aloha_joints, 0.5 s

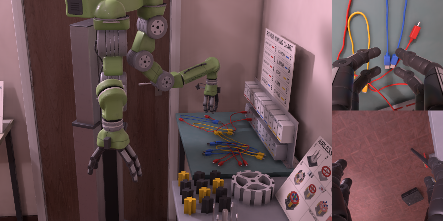R joints 63 5 74 40 105 165 38, 296 -617 265, 0 0 -100, 100 7 0, 126, tips 18 -74 147, 18 74 147, -18 74 147, -18 -74 147. L joints 51 -23 56 70 47 -129 -99, 312 477 78, 1 0 -100, 8 100 0, 23, tips 18 19 147, 18 -19 147, -18 -19 146, -18 19 146. Torso joints 824. Base. Camera 847 -1629 918, -33 87 -37, 93 36 1
[0.890, -0.401, 0.978, 1.226, 0.824, -2.253, -1.723, 0.18, 0.018, 0.019, 0.147, 0.018, -0.019, 0.147, -0.018, -0.019, 0.146, -0.018, 0.019, 0.146, 1.097, 0.082, 1.292, 0.689, 1.828, 2.880, 0.661, 1.00, 0.018, -0.074, 0.147, 0.018, 0.074, 0.147, -0.018, 0.074, 0.147, -0.018, -0.074, 0.147, 0.824, 0.000, 0.000, 0.000]

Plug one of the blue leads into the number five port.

[0.906, -0.375, 0.868, 1.227, 0.741, -2.124, -1.855, 0.18, 0.018, 0.020, 0.147, 0.018, -0.019, 0.147, -0.018, -0.019, 0.147, -0.018, 0.020, 0.147, 1.096, 0.083, 1.290, 0.690, 1.828, 2.880, 0.661, 1.00, 0.018, -0.074, 0.147, 0.018, 0.074, 0.147, -0.018, 0.074, 0.147, -0.018, -0.074, 0.147, 0.824, 0.000, 0.000, 0.000]
